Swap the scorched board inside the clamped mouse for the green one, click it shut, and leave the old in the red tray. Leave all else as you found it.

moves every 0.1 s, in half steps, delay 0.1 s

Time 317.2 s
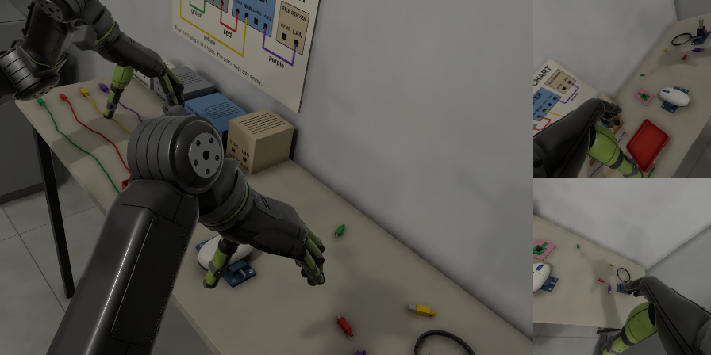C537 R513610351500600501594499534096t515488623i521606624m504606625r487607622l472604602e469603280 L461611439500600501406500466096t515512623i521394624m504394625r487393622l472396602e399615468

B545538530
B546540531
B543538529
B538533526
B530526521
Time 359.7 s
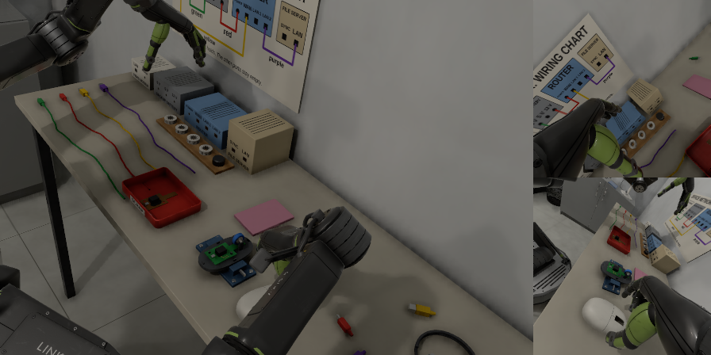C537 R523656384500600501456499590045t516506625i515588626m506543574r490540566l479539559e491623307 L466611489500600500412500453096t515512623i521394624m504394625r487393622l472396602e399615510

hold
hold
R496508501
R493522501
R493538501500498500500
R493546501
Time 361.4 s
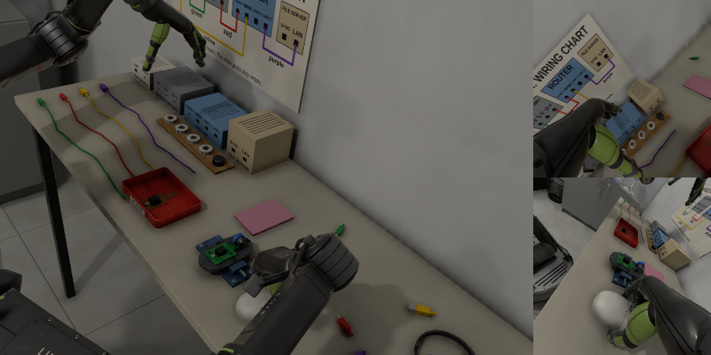C537 R521668384500600500456500590039t516510625i515583626m506544574r490540566l479539559e490627305 L466611489500600500412500453096t515512623i521394624m504394625r487393622l472396602e400615510

Rt500512499i501488499m500500497r500500497l500500497
R499492499t501513499i501488499
R500484497t501514498i501487498m500500497r500500497
R499466499500498500500i501486498m500500497r500500497l501501498
R497446503500496500500m500500497l501501498
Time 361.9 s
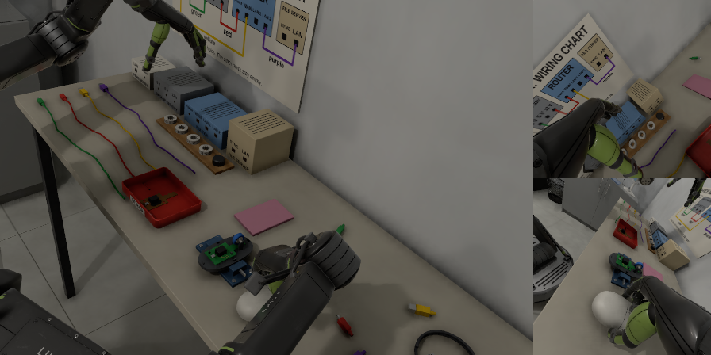C537 R522666383500600500455500590036t515512624i516580626m506544571r490540563l479539556e490626305 L466611489500600500412500453096t515512623i521394624m504394625r487393622l472396602e400615510

R487432518500492500500m500500497r500500497l501501498
R470430538500486500500m500500497r500500497l500500498
R452442557500482500500
R438466571500482500500t501514499m500500497r499501497l500500498
R434490575500482500500
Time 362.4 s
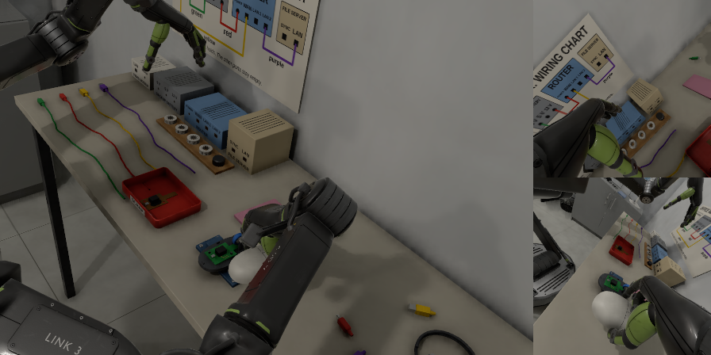C537 R516651391500600500447500585036t515511624i516580625m506544566r491540559l479540553e493622312 L466611489500600500412500453096t515512623i521394624m504394625r487393622l472396602e400615510

R440508570500484500500e515500547
R451522553500488500500m500501498r500501499l500501499
R467532532500492500500
R483534514
R493526504503498500500r500502499l500501499
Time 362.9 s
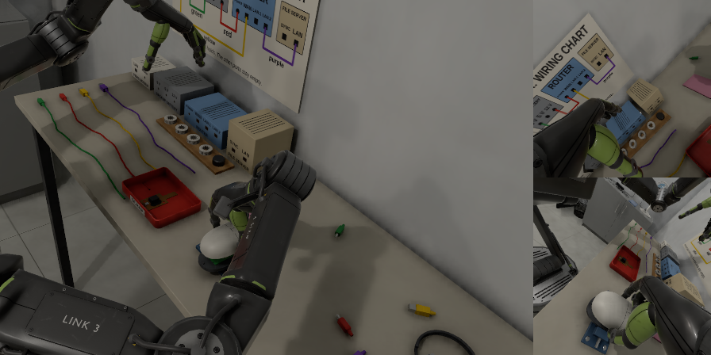C537 R502655407500600499436500577036t515511624i516580625m506545563r490541557l478541551e496623322 L465611489500600500412500453096t515512623i521394624m504394625r487393622l472396602e400616510

R496514499
R499504499
hold
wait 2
R497504497
R497510494500502500500
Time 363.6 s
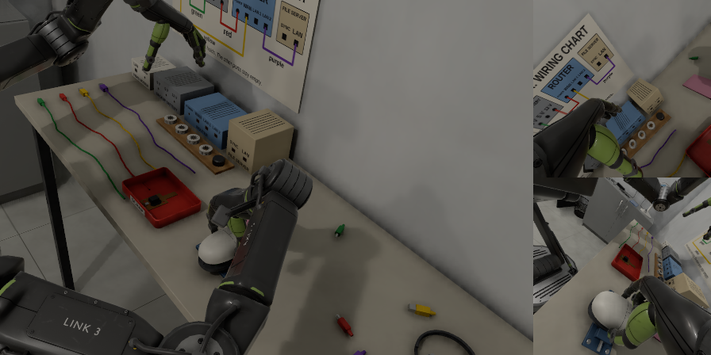C537 R502658408500600501436499577036t515511624i516580625m506545563r490543556l478542551e496625322 L466611489500600500412500453096t515512623i521394624m504394625r487393622l472396602e400616510

R499510496
R499508499
R499506499
R499504499
R500502500
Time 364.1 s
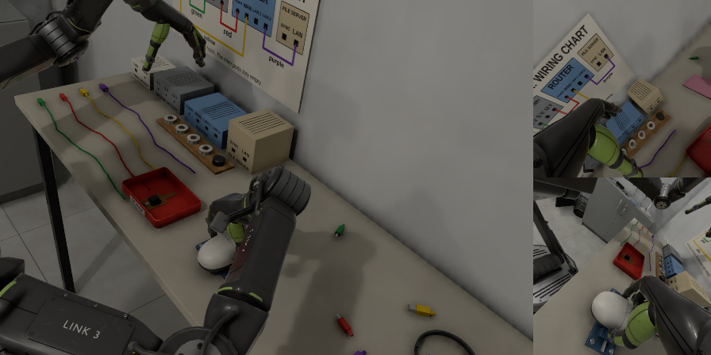C537 R501661407500600501437499577036t515511624i516580625m506545563r490543556l478542551e496626321 L466612489500600500412500453096t515512623i521394624m504394625r487393622l472396602e400616510

R501502501
R503500503
R503500503
R501502504501500499500
R500504503
